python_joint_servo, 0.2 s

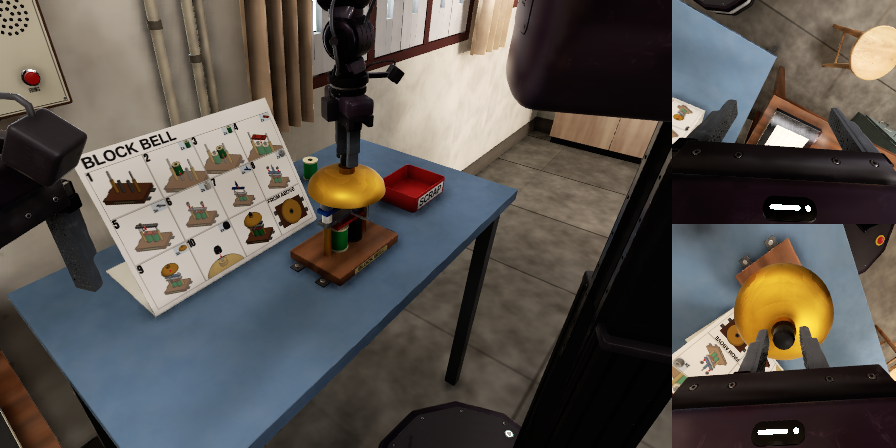R joints 91 41 -110 118 -72 -8 125, 379 -142 1042, 0 0 -100, -65 76 0, 36. L joints -31 124 12 100 -62 24 119, 450 441 1158, 0 0 -100, 0 100 0, 110. Torso joints 915. Base. Camera 180 572 1382, 25 -79 -56, -96 -29 0
right.servo_j([1.595, 0.713, -1.925, 2.058, -1.259, -0.143, 2.189])
right.gripper.move(0.036)
left.servo_j([-0.547, 2.164, 0.214, 1.743, -1.074, 0.422, 2.081])
left.gripper.move(0.110)
torso.move(0.915)
base.move(0.000, 0.000, 0.000)

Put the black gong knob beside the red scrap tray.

right.servo_j([1.579, 0.714, -1.905, 2.054, -1.274, -0.148, 2.466])
right.gripper.move(0.016)
